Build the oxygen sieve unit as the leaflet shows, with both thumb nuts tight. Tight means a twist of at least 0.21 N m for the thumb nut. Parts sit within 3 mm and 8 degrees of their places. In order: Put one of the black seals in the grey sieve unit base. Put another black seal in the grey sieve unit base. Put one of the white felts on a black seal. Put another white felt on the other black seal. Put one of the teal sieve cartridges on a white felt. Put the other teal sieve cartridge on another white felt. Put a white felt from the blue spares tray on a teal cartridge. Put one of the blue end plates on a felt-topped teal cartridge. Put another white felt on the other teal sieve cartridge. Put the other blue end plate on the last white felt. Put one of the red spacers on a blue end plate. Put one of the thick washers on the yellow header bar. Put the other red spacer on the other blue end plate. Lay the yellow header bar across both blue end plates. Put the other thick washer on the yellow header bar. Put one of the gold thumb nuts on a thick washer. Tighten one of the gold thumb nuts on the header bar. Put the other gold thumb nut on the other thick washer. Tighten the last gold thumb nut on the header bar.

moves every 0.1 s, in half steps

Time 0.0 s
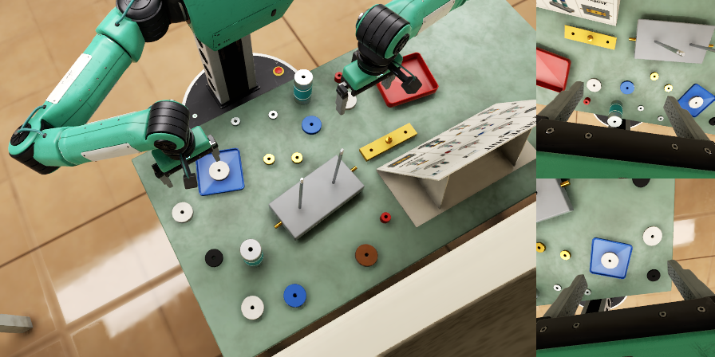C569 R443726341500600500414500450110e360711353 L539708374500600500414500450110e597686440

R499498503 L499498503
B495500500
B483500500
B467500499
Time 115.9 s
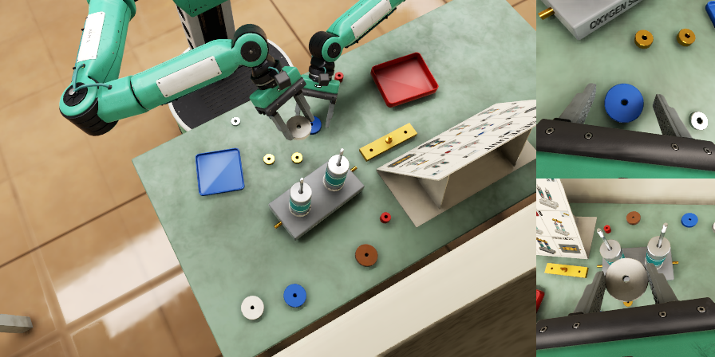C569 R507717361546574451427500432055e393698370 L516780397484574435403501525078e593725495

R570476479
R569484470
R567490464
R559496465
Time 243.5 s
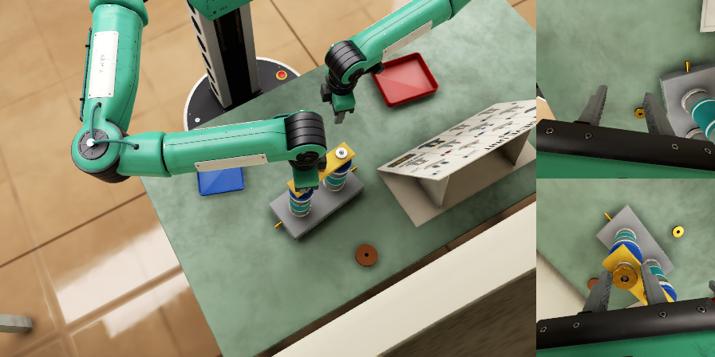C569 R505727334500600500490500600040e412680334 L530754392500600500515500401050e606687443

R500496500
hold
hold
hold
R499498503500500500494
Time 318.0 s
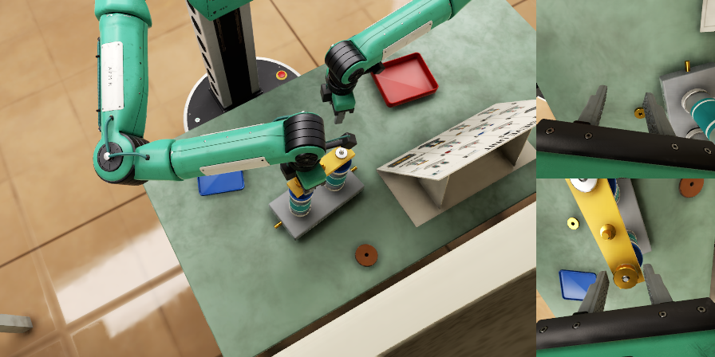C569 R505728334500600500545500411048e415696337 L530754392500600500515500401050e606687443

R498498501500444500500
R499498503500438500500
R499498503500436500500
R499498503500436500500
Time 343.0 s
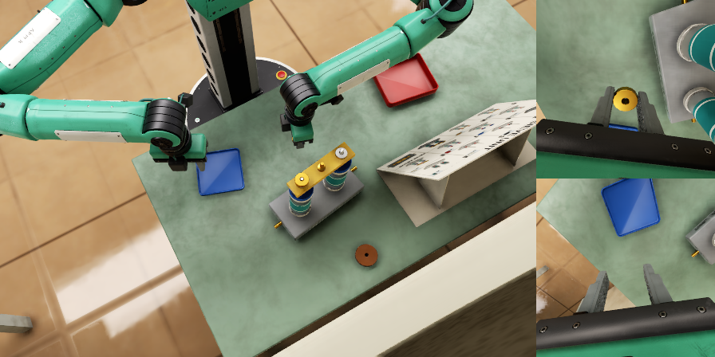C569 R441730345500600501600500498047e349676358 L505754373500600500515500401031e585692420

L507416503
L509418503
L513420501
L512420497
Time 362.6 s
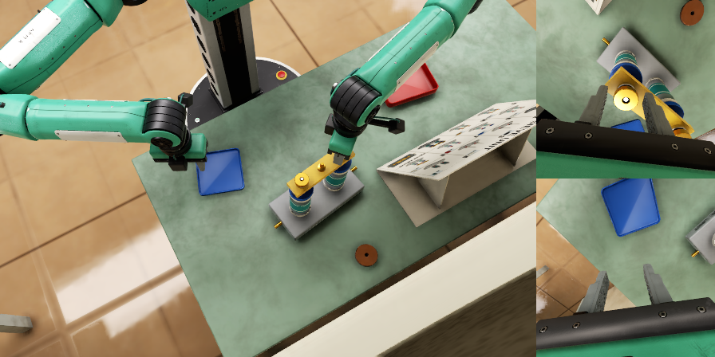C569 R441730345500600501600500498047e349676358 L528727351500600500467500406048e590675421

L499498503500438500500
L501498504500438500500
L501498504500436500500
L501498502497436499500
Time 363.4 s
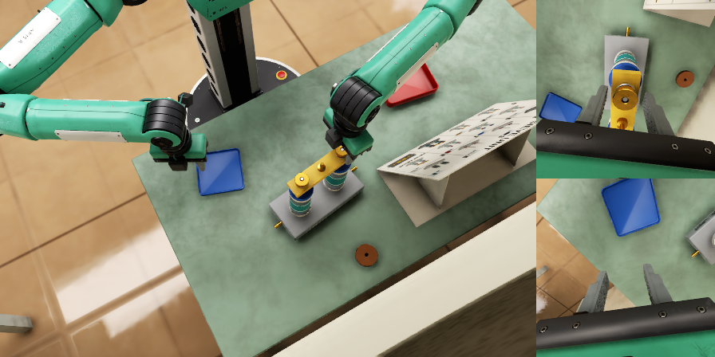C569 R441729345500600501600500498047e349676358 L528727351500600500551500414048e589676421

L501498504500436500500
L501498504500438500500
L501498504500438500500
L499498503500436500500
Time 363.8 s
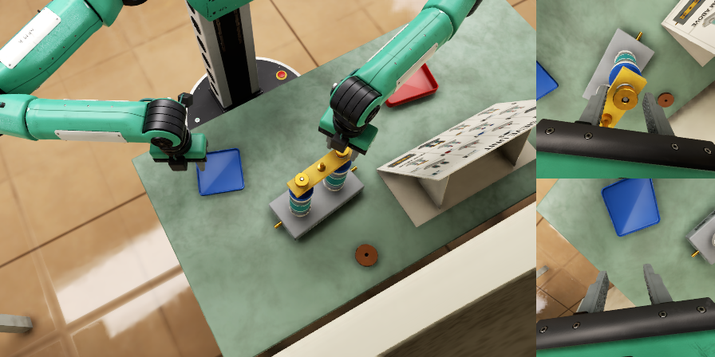C569 R441730345500600501600500498047e349676358 L528727351500600500587500451048e589677421

L499500503500446500500
L499500503500470500500
hold
hold
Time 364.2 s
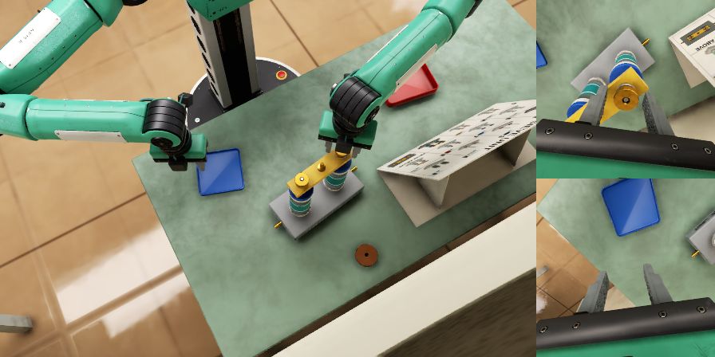C569 R441730345500600501600500498047e349676358 L528727351500600501597500474048e589677421

hold
hold
L502498503
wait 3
L499498503500500500494
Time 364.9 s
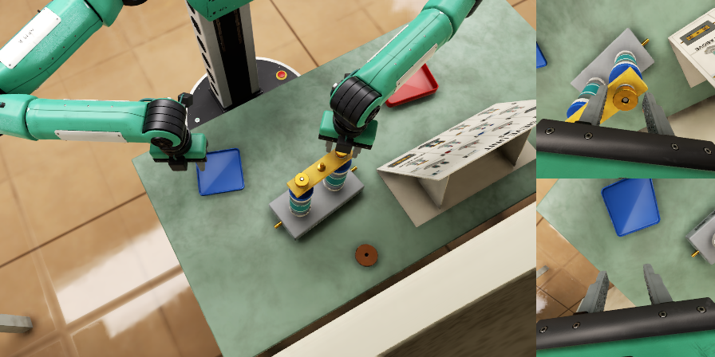C569 R441730345500600501600500498047e349676358 L528727351500600500597500474048e589677421

hold
L501498502500500500494
hold
L501498504498500501494
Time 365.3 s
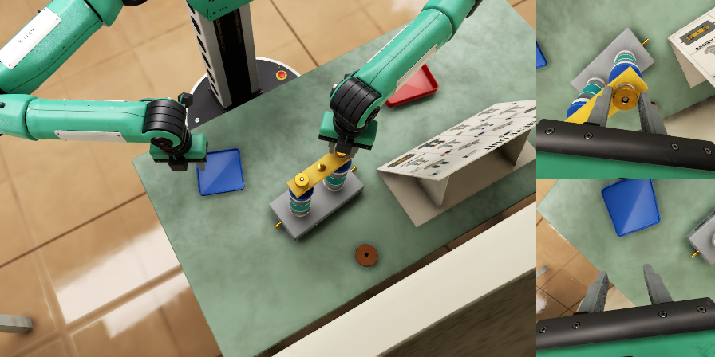C569 R441730345500600501600500498047e349676358 L528727350500600501597500474032e589677421

hold
L501498504500500500494
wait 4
L501498502
hold
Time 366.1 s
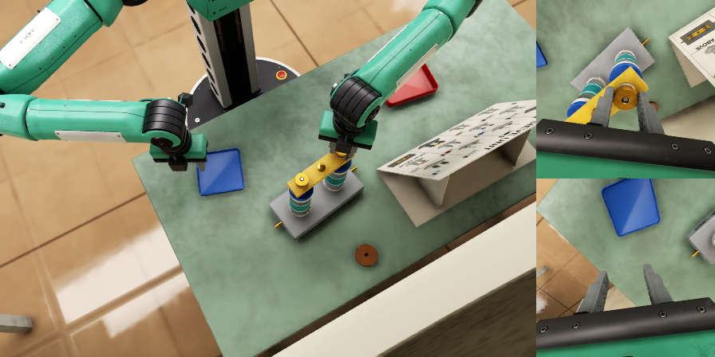C569 R441730345500600501600500498047e349676358 L528727350500600500597500474031e589677421

hold
hold
hold
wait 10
L501498504499512498500
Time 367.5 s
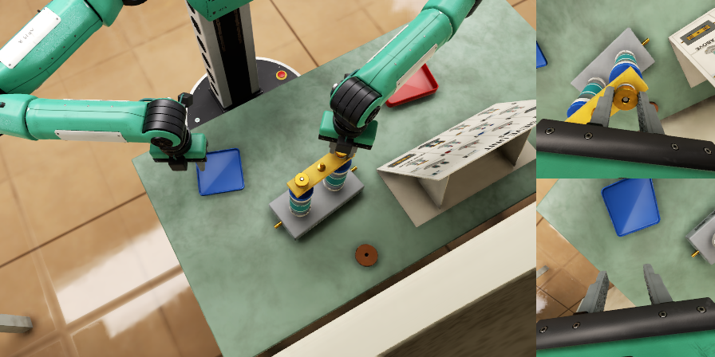C569 R441729345500600501600500498047e349676358 L528727351500600500596500473031e589677421

L499498503500544500500
L499498503500570500500
L499498503500580500500
L501498504498582501500
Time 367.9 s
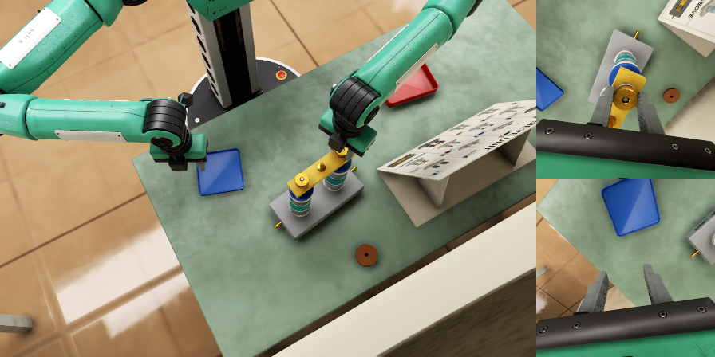C569 R441729345500600501600500498047e349676358 L528727351500600500572500431031e589677421

L501498504498582501500
L501498504500582500500
L499498503500582500500
L501498502500582500500
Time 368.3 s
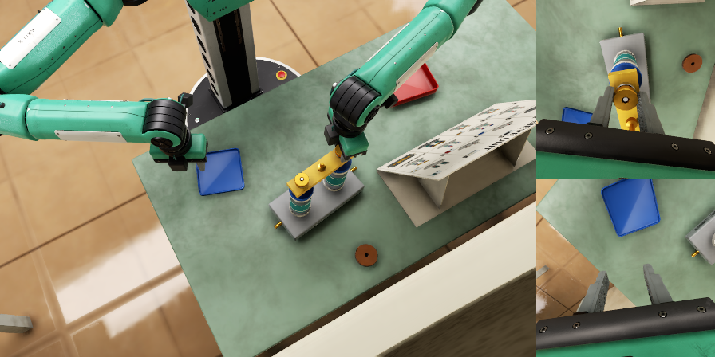C569 R441730345500600501600500498047e349676358 L528727351500600500520500402031e589676421

L501498502500580500500
L501498502500580500500
L502498503500582500500
L501498504500582500500
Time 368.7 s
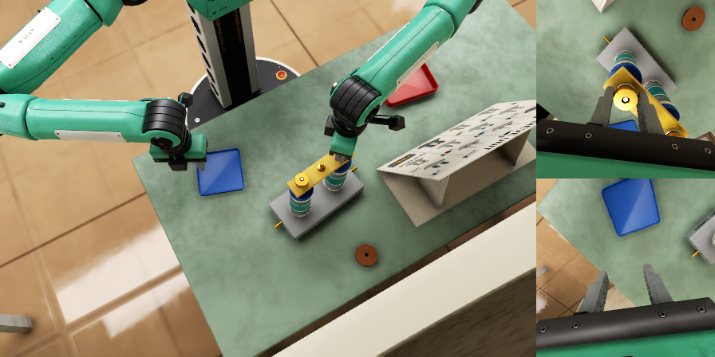C569 R441729345500600501600500498047e349676358 L528727351500600500469500405031e590675421

L501498504500582500500
L501498504500582500500
L501498504500582500500
L502498503500582500500
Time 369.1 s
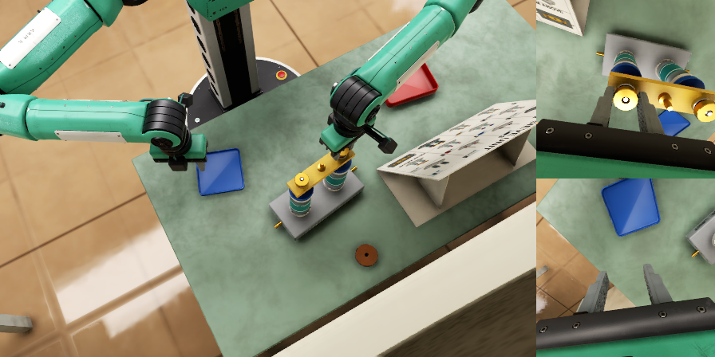C569 R441730345500600501600500498047e349676358 L528727351500600500416500446031e590674421

L502498503500582500500
L502498503500580500500
L499498503500580500500
L499498503500582500500
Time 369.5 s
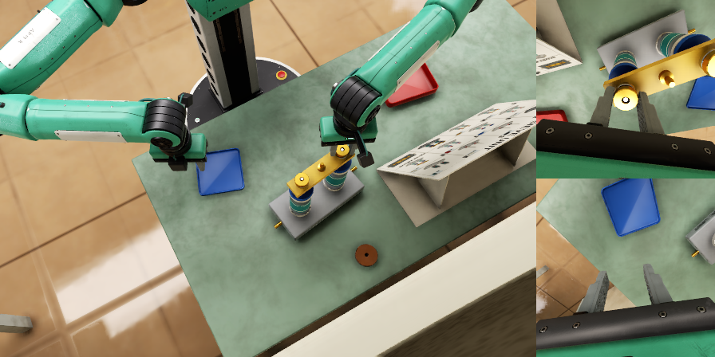C569 R441729345500600501600500498047e349676358 L528727351500600500400500502031e590674421

L499498503500570500500
L501498502500538500500
L501498502500512500500
hold
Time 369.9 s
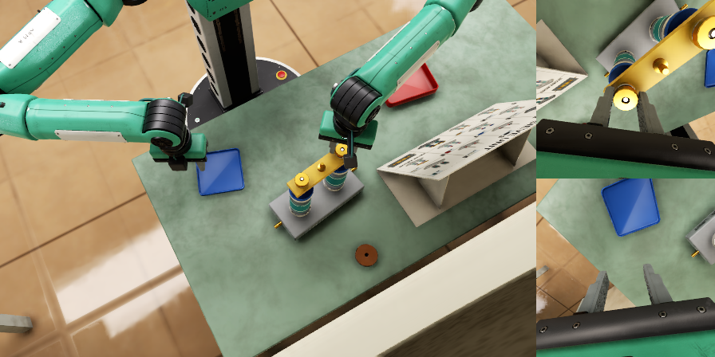C569 R441729345500600501600500498047e349676358 L528727351500600500404500526031e590673421

hold
L501498502500500500517
hold
hold
hold
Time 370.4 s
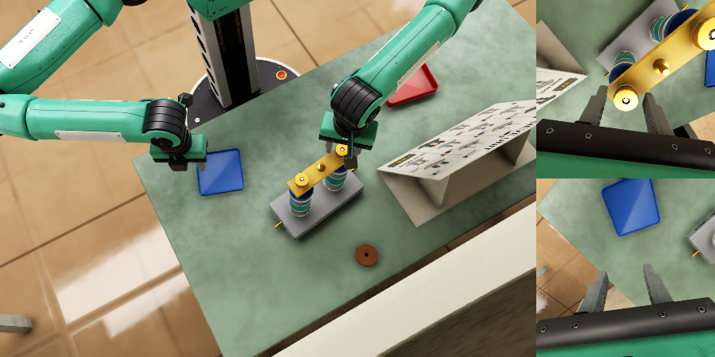C569 R441730345500600501600500498047e349676358 L528727351500600501404500526048e590673421

L501498504
hold
hold
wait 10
L499498503500490500500
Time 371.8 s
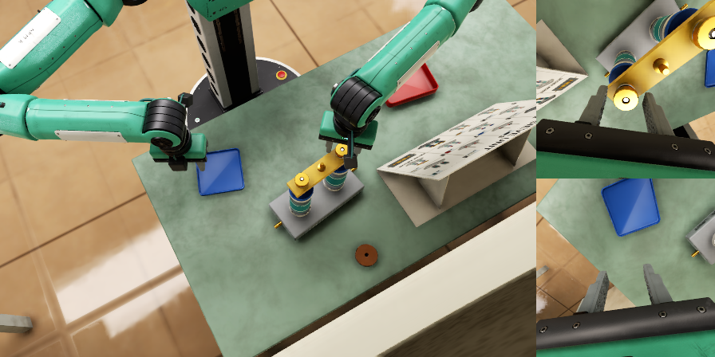C569 R441730345500600501600500498047e349676358 L528727351500600500403500526048e590673421

L499498503500466500500
L499498503500446500500
L501498504500438500500
L502498503500438500500
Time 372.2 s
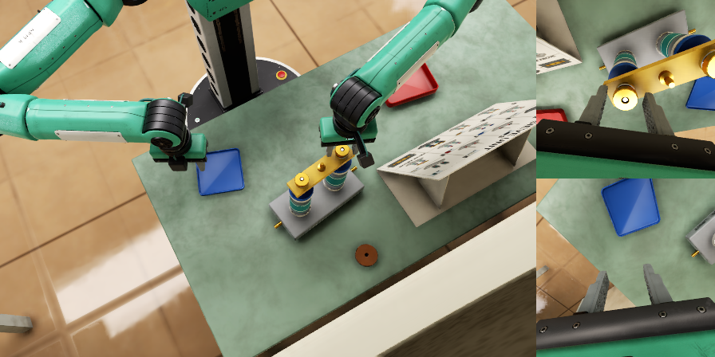C569 R441730345500600501600500498047e349676358 L528727351500600501401500487048e590673421

L502498503500436500500
L501498502500436500500
L499498503499438498500
L499498503499438498500
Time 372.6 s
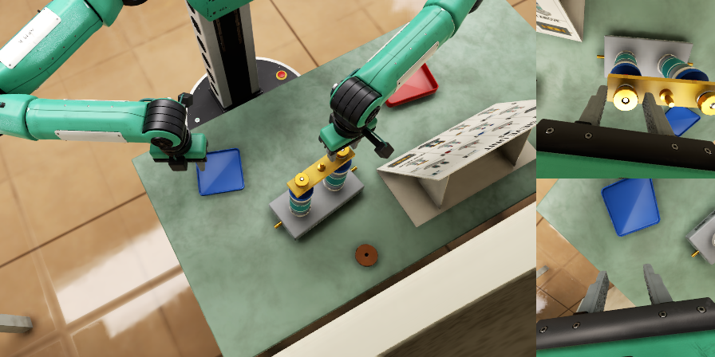C569 R441730345500600501600500498047e349676358 L528727351500600500417501445048e589674421

L501498504498436501500
L501498504498436501500
L501500504500438500500
L499498503500438500500
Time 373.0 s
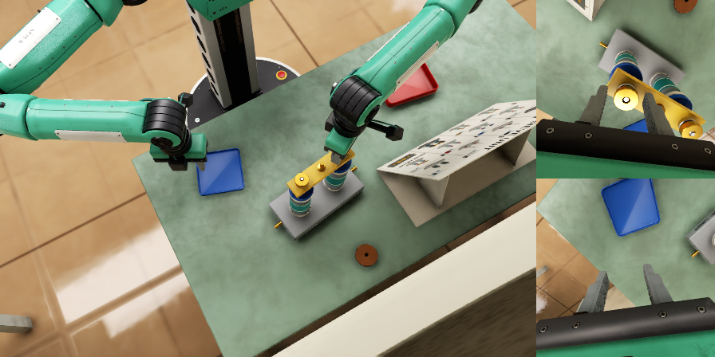C569 R441729345500600501600500498047e349676358 L528727351500600500446500416048e590675421

L501498502500436500500
L501498502500436500500
L501498502500438500500
L501498502500438500500
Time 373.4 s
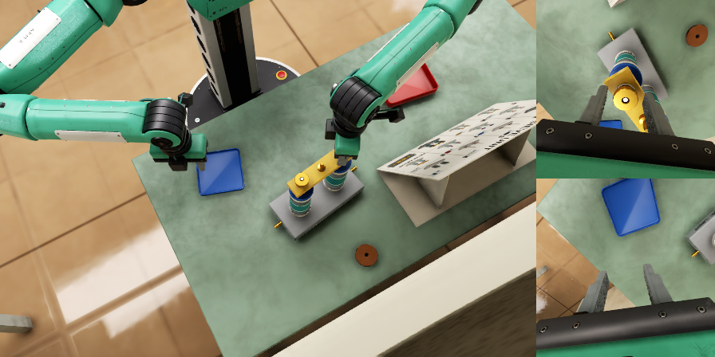C569 R441730345500600501600500498047e349676358 L528727351500600500495500400048e589675421

L502498503500438500500
L501498504499436498500
L501498504497436499500
L499498503498438501500
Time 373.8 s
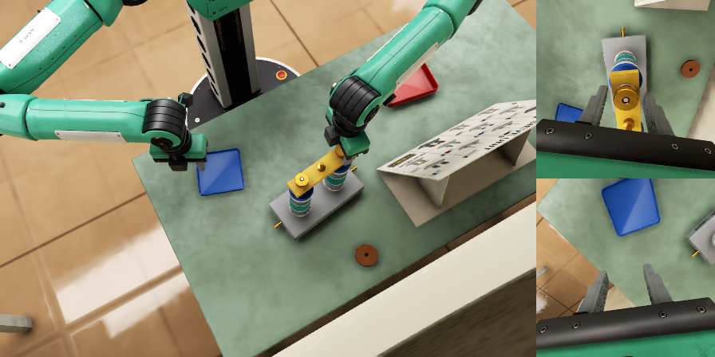C569 R441730345500600501600500498047e349676358 L528727351500600500535500406048e589676421

L501498502500438500500
L499498503500438500500
L499498503500436500500
L501498504500436500500
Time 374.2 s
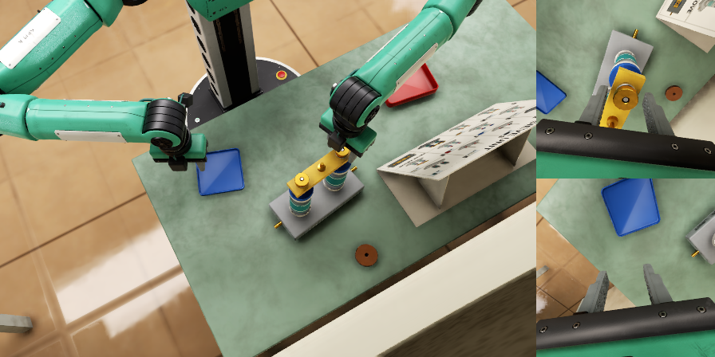C569 R441730345500600501600500498047e349676358 L528727351500600500577500437048e589676421

L501498502500436500500
L501500502500438500500
L499500503500448500500
L501498504500470500500
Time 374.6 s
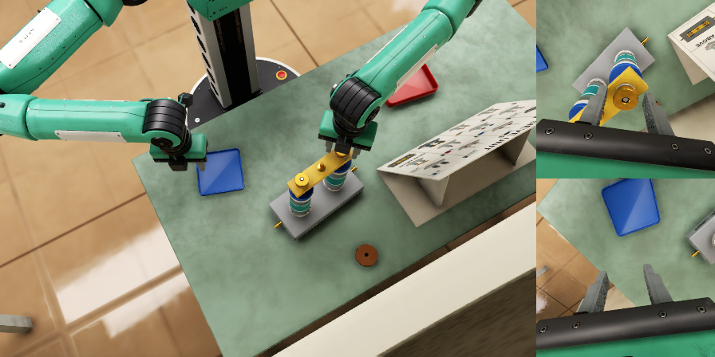C569 R441730345500600501600500498047e349676358 L528727350500600500596500472048e589677421

hold
hold
hold
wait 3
L501498504500500500494
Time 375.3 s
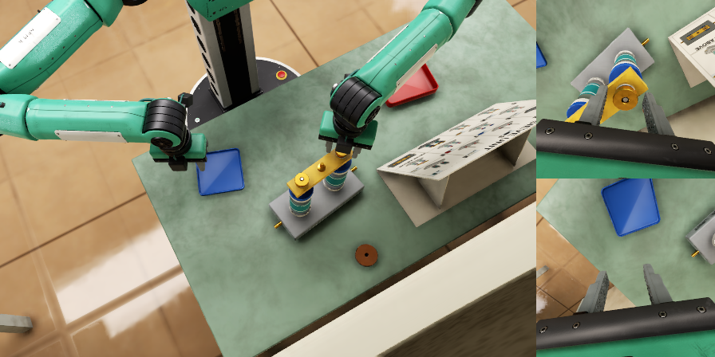C569 R441730345500600501600500498047e349676358 L528727351500600500597500474048e589677421

hold
L499498503500500500494
L499498503500500500494
hold
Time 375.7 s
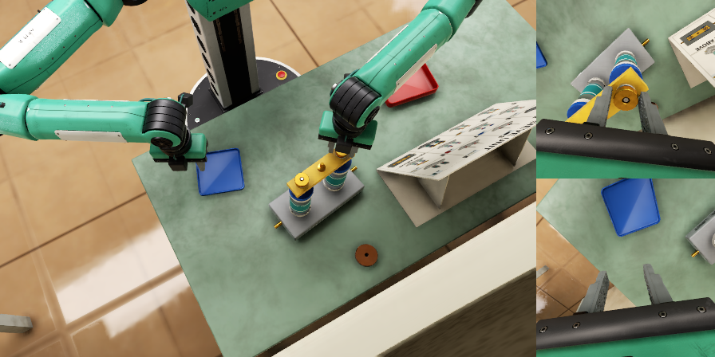C569 R441730345500600501600500498047e349676358 L528727351500600501597500474036e589677421

L502498503498500501494
hold
L499500503500500500494
hold
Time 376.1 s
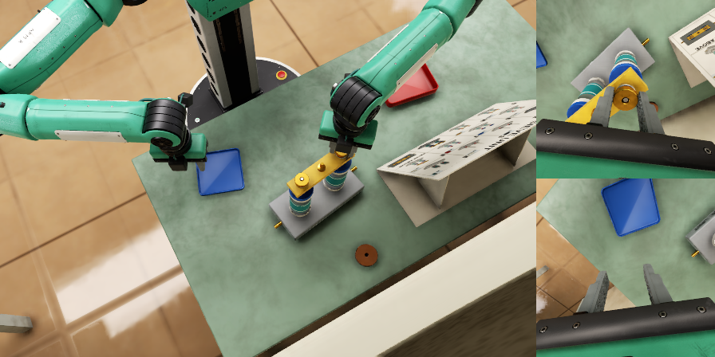C569 R441729345500600501600500498047e349676358 L528727351500600500597500474032e589677421

hold
L499498503
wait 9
L502498503
hold
hold
hold
hold
hold
L501498502499514498500
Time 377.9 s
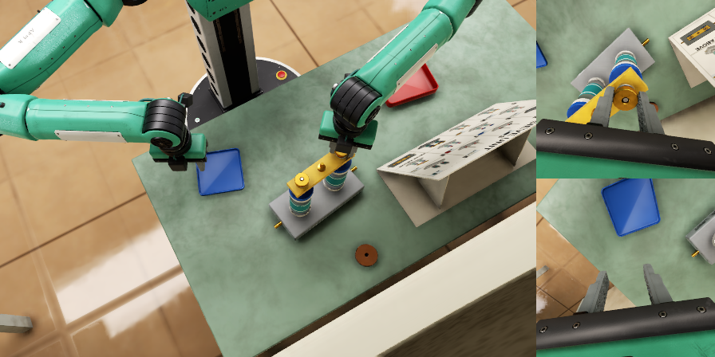C569 R441730345500600501600500498047e349676358 L528727351500600500596500473031e589677421

L501498502499544498500
L501498502500570500500
L501498502500580500500
L502498503498580501500
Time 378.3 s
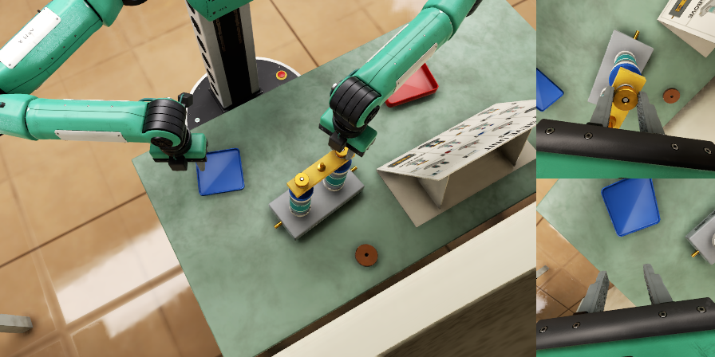C569 R441729345500600501600500498047e349676358 L528727351500600500577500436031e589676421

L502498503498580501500
L502498503500582500500
L499498503500582500500
L499498503500582500500
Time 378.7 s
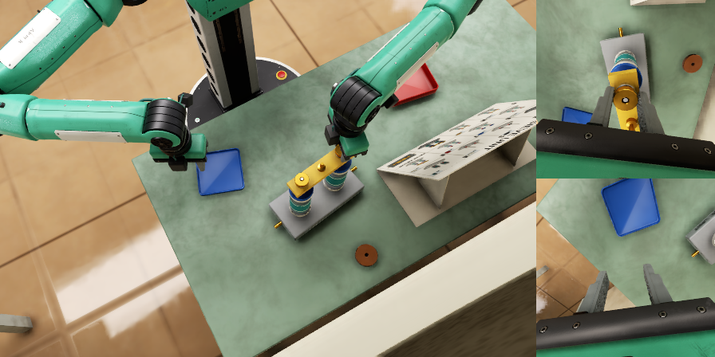C569 R441730345500600501600500498047e349676358 L528727351500600500520500402031e590676421

L499498503500582500500
L499498503500582500500
L499498503500582500500
L499498503500580500500
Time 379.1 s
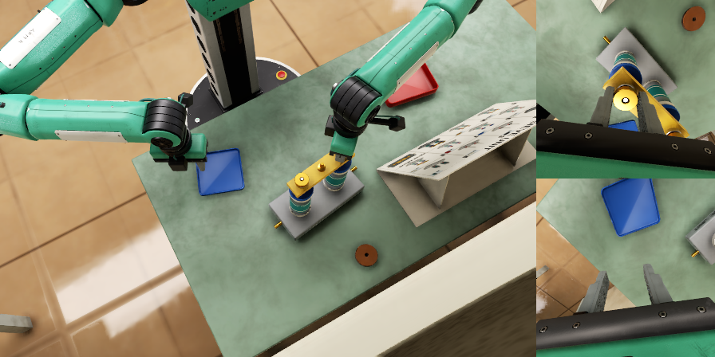C569 R441730345500600501600500498047e349676358 L528727351500600500461500408031e590675421

L499498503500580500500
L499498503500582500500
L499498503500582500500
L499498503500582500500
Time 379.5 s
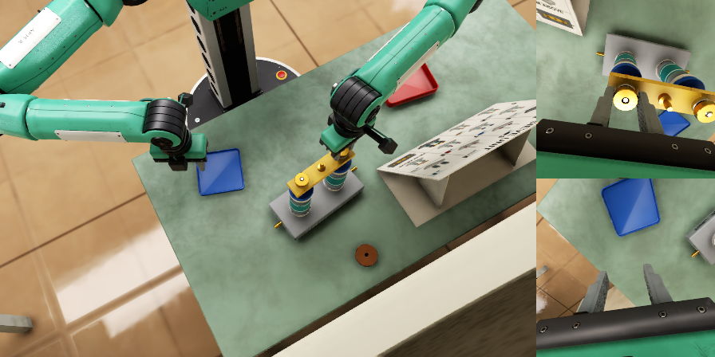C569 R441730345500600501600500498047e349676358 L528727351500600500416500445031e590674421

L501498504500582500500
L501498504500582500500
L501498504500582500500
L499498503500582500500
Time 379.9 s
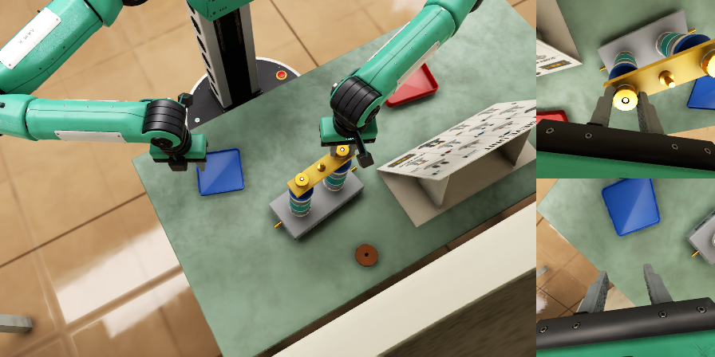C569 R441730345500600501600500498047e349676358 L528727351500600500400500495031e590673421

L499498503500568500500
L499498503500538500500
hold
hold
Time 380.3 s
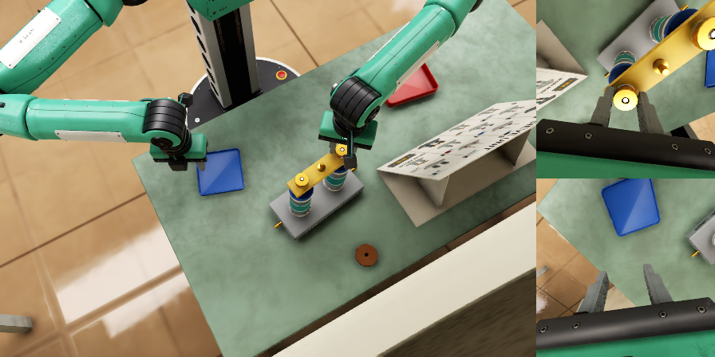C569 R441729345500600501600500498047e349676358 L528727351500600500404500526031e590673421

L499498503500500500517
hold
hold
L502498503
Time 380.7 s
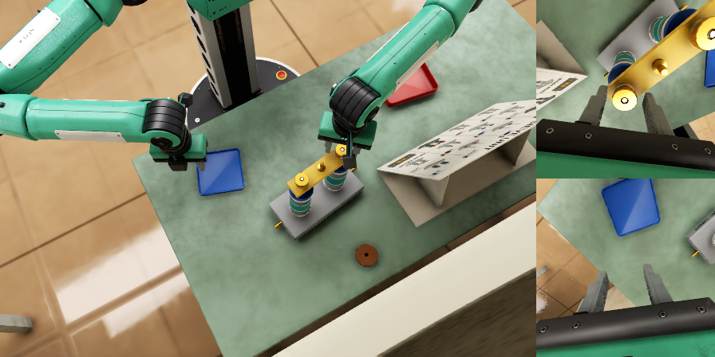C569 R441730345500600501600500498047e349676358 L528727351500600500404500526048e589673421

hold
hold
hold
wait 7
L501498502500490500500
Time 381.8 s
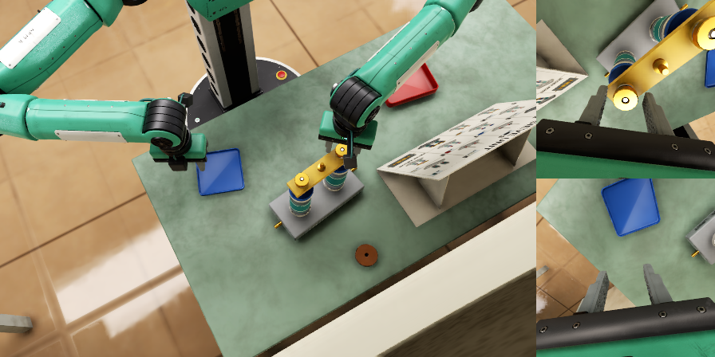C569 R441730345500600501600500498047e349676358 L528727351500600500404500526048e590673421

L501498502500466500500
L499498503500446500500
L501498504500438500500
L501498504500436500500
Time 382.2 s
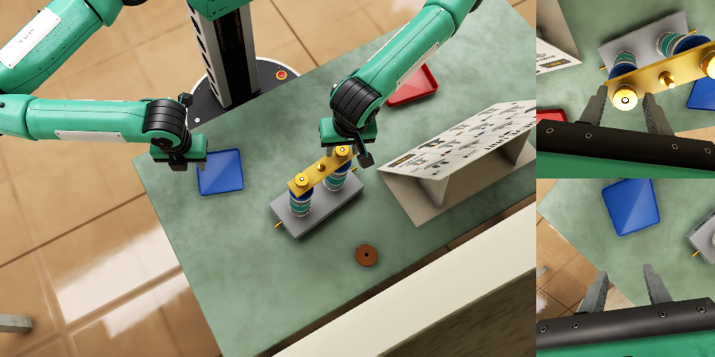C569 R441730345500600501600500498047e349676358 L528727351500600501400500493048e589673421

L501498504500436500500
L501498504500438500500
L502498503499438498500
L501498502499438498500
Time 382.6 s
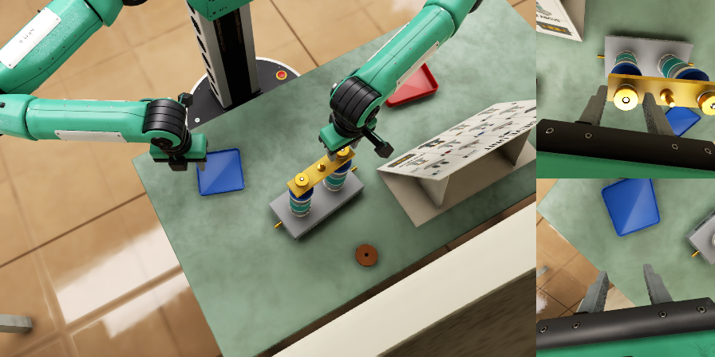C569 R441730345500600501600500498047e349676358 L528727351501600500417501444048e589674421

L499498503498436501500
L499500503498436501500
L502500503500438500500
L502498503500438500500
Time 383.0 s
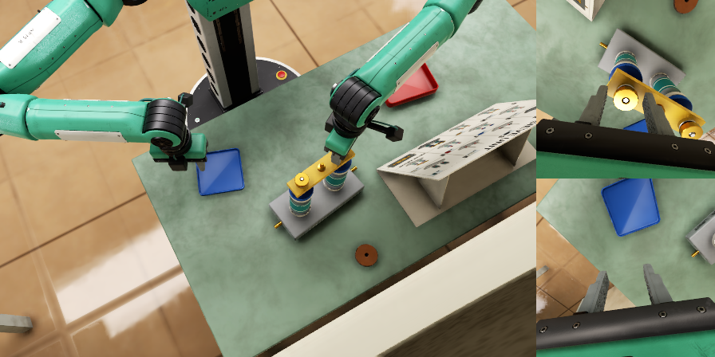C569 R441729345500600501600500498047e349676358 L528727351500600500446500416048e589675421

L501498504500436500500
L501498504500436500500
L499498503500438500500
L501498502500438500500
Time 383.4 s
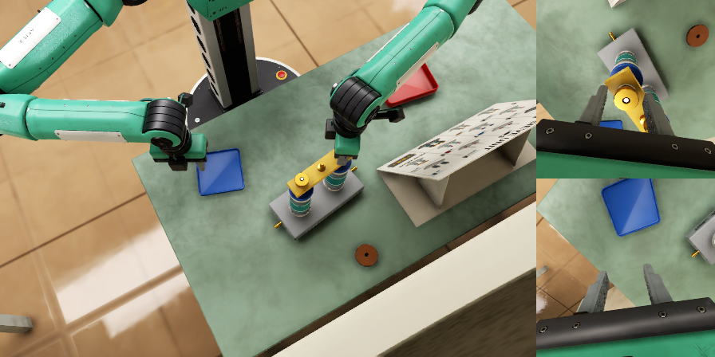C569 R441729345500600501600500498047e349676358 L528727351500600501495501400048e589675421

L501498502500436500500
L501498502499436498500
L499498503499438498500
L499498503498438501500
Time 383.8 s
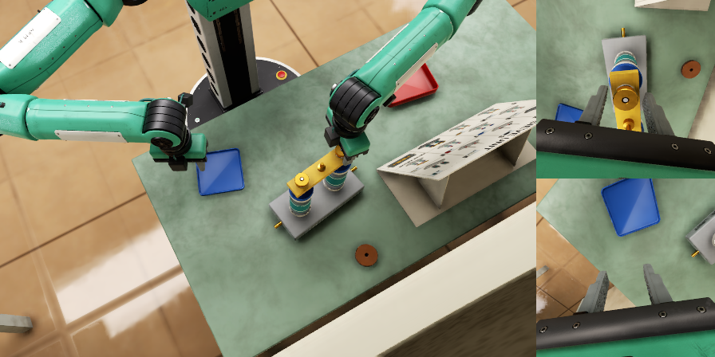C569 R441730345500600501600500498047e349676358 L528727351500600501540500408048e589676421

L499498503498436501500
L502498503500436500500
L499498503500438500500
L499498503500438500500
